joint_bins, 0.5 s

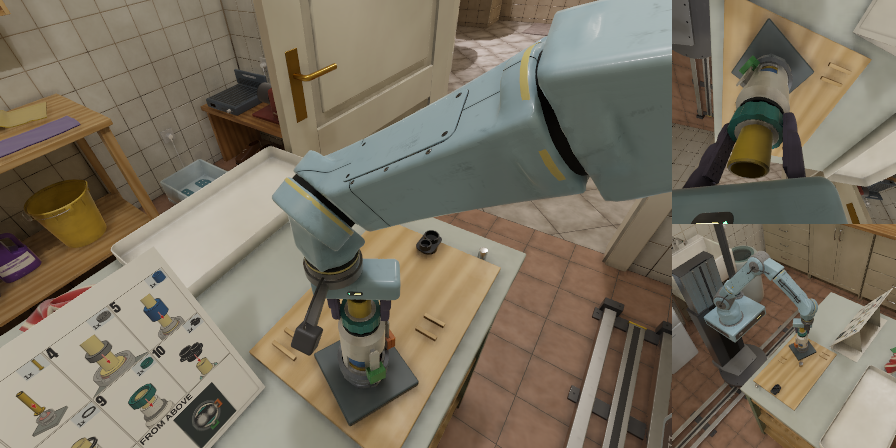R joints -22 37 -16 91 -5 63 43, 601 110 192, 0 -1 -100, 85 53 -1, 54. Torso joints 555. Camera 411 306 603, 50 -54 -68, -79 -61 -9

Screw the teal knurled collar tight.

119 132 108 126 143 132 185 157 128
